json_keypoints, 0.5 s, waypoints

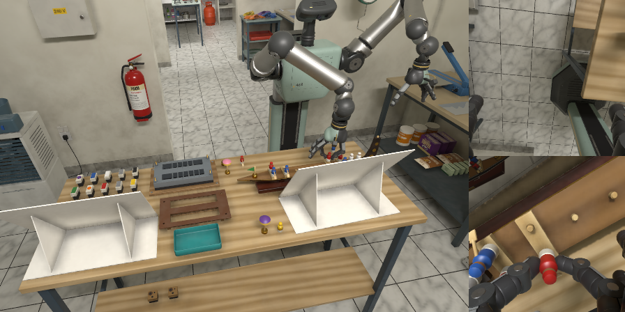R 510 -51 101, -4 -7 -100, -45 -89 8, 11, tips 0 -14 144, 23 78 145, 0 15 146, -23 78 145. L 418 344 266, 0 0 -100, 0 -100 0, 126, tips 0 76 145, 23 -102 129, 0 -74 147, -23 -102 129. Base. Camera 1442 -633 850, -80 15 -58, 20 98 -3
{"right": {"points": [515.0, -41.6, 220.1, 517.5, -36.7, 99.2, 503.4, -64.4, 101.8], "thumb": [0.0, -14.2, 144.1], "index": [23.0, 77.5, 145.4], "middle": [0.0, 14.7, 145.5], "ring": [-23.0, 78.1, 144.7]}, "left": {"points": [418.0, 344.1, 385.6, 417.8, 270.8, 265.7, 417.8, 416.9, 265.4], "thumb": [0.0, 75.5, 145.0], "index": [23.0, -102.4, 129.2], "middle": [0.0, -74.1, 146.5], "ring": [-23.0, -102.4, 129.2]}, "base": [0.0, 0.0, 0.000]}

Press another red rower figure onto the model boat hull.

{"right": {"points": [514.9, -41.7, 214.4, 515.8, -42.0, 94.0, 506.7, -59.8, 95.6], "thumb": [0.0, 11.8, 130.1], "index": [23.0, 78.6, 144.4], "middle": [0.0, -24.3, 120.5], "ring": [-23.0, 77.7, 144.9]}, "left": {"points": [418.2, 343.7, 385.6, 417.9, 270.6, 265.6, 417.9, 416.7, 265.6], "thumb": [0.0, 75.7, 144.9], "index": [23.0, -103.1, 128.7], "ring": [-23.0, -103.1, 128.7]}, "base": [0.0, -0.1, 0.000]}
